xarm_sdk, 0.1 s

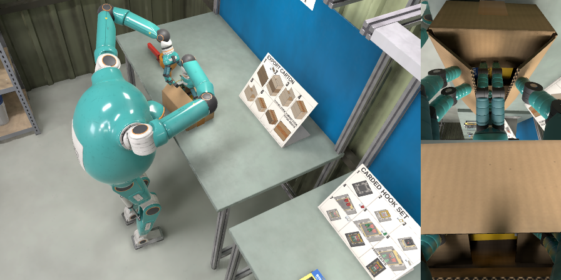R 387 127 114, 0 -1 -100, -19 98 -1, 97, tips 0 -57 145, 12 56 147, -12 57 147. L 369 219 166, 13 -49 -86, 98 17 5, 61, tips 0 40 147, 12 -45 147, -12 -32 146. Base. Camera -226 -1187 1571, 32 54 -78, 89 -44 6
right.set_servo_cartesian([387.0, 127.3, 114.0, -179.4, 0.0, -168.8])
right.set_gripper_position(652)
right.move_thumb(0.0, -57.0, 145.3)
right.move_index(11.5, 56.4, 146.9)
right.move_middle(-11.5, 57.3, 146.7)
left.set_servo_cartesian([369.0, 218.9, 166.0, 176.9, 30.5, 98.3])
left.set_gripper_position(411)
left.move_thumb(0.0, 39.8, 146.7)
left.move_index(11.5, -44.6, 147.4)
left.move_middle(-11.5, -32.1, 146.1)
base.move(0.0, 0.0, 0.0)

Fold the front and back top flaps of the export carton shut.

right.set_servo_cartesian([386.0, 127.6, 132.1, -179.6, -0.1, -168.7])
right.set_gripper_position(662)
right.move_thumb(0.0, -57.9, 145.3)
right.move_index(11.5, 57.0, 146.7)
right.move_middle(-11.5, 57.0, 146.6)
left.set_servo_cartesian([370.8, 220.2, 164.9, 176.5, 30.4, 98.0])
left.set_gripper_position(347)
left.move_thumb(0.0, 37.8, 144.9)
left.move_index(11.5, -34.0, 145.9)
left.move_middle(-11.5, -32.7, 146.2)
